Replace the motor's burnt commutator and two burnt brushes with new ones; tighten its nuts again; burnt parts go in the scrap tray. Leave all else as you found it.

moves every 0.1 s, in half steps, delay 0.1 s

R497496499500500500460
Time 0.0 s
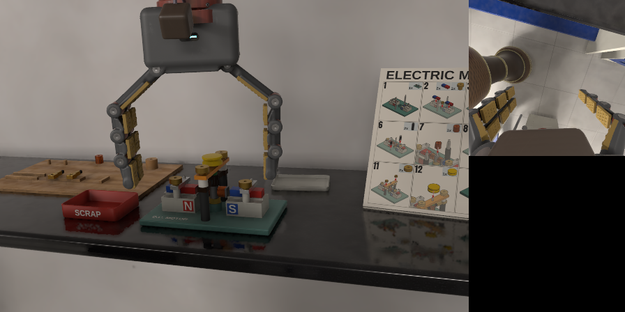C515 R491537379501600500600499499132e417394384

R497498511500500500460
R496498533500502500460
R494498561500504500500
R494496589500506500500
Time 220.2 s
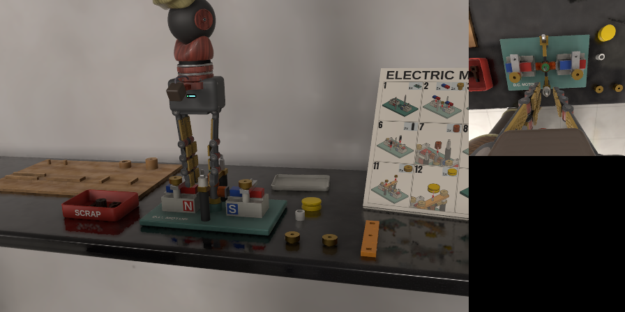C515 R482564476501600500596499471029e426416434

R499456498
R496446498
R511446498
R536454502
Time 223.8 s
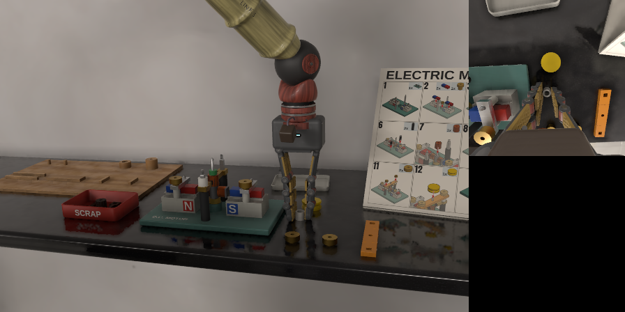C515 R527585481501600500596499471016e453453438

hold
R496492498
R499478498500500500496
R497458499
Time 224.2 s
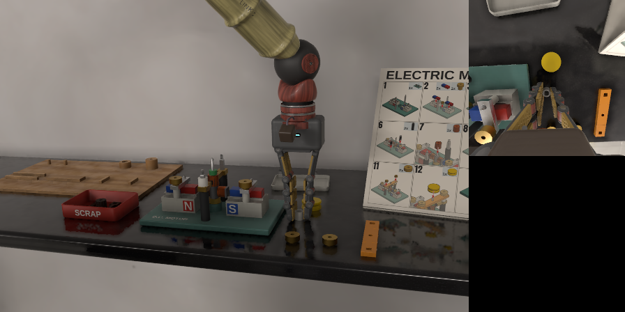C515 R527584481501600500596499471016e453453438

R489434504
R476418510
R457410521500500500500
R439414531
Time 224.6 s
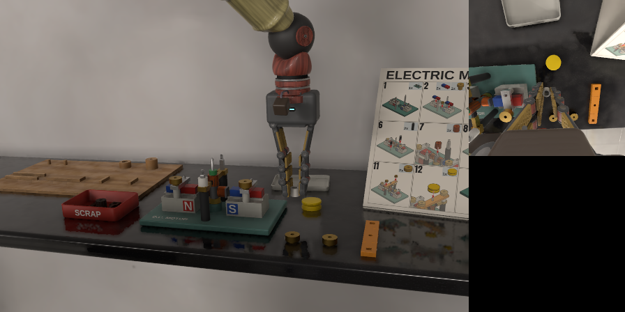C515 R524571483501600500596499471016e450443438

R426426541
R417438544
R412452547
R412458547
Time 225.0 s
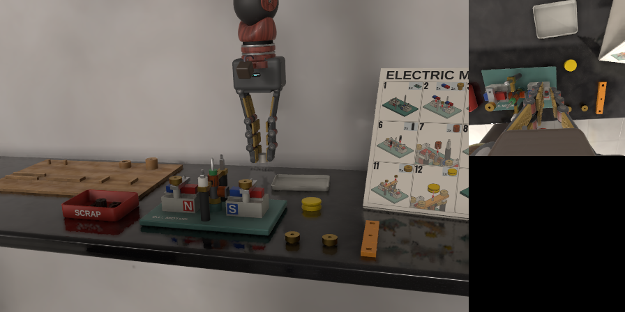C515 R509556492502600500596498471016e439429440

R419470543
R429478537
R448492526
R466500517
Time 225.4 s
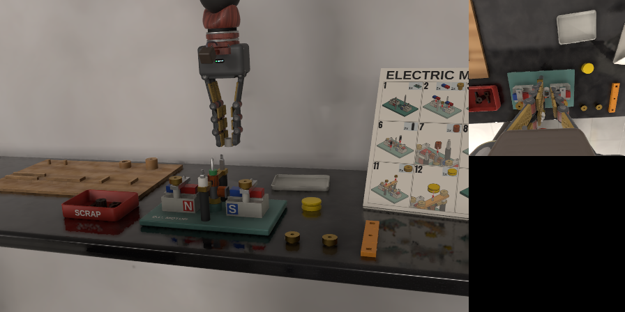C515 R493551501501600500596499471016e429421443

R483508507
R494510501
R496510498
R496506498
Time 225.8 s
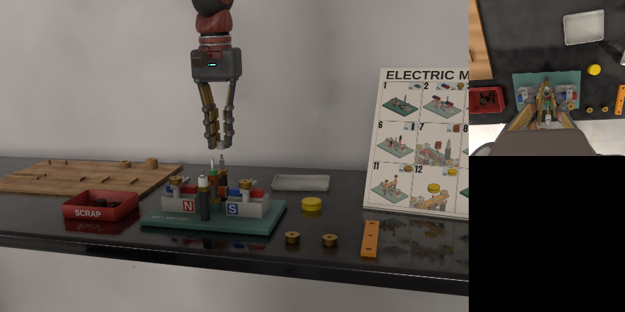C515 R490554503501600500596500471016e427421445

R496502498
hold
hold
hold
R499500498
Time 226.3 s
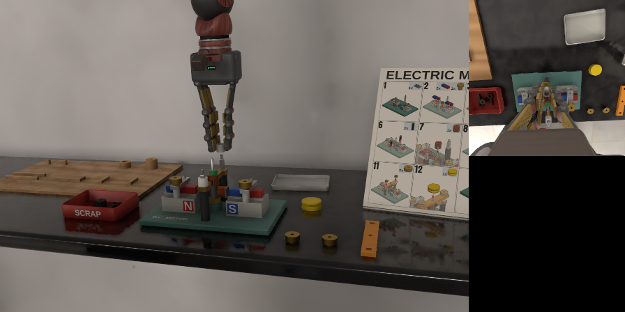C515 R490555503501600500596499471016e427422445

R499502498
R498504497
R498506497
R498508497
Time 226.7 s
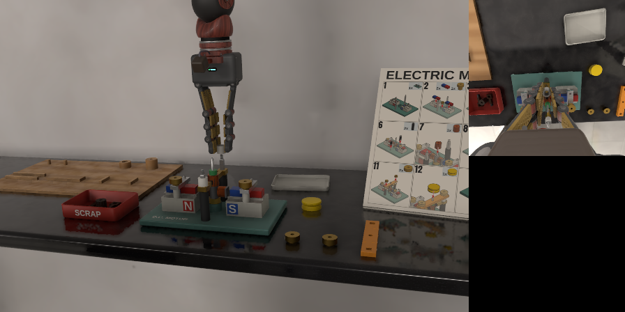C515 R490556503501600500596499471016e428422446

R499506498
R497506499
R496506498
R496508498
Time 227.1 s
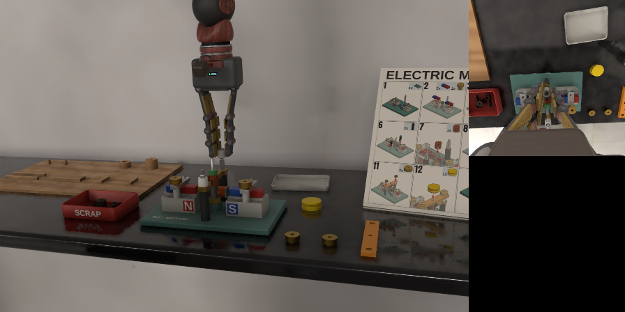C515 R490558503501600500596500471016e428424446

R498506497
R498506497
R499506498
R497506499
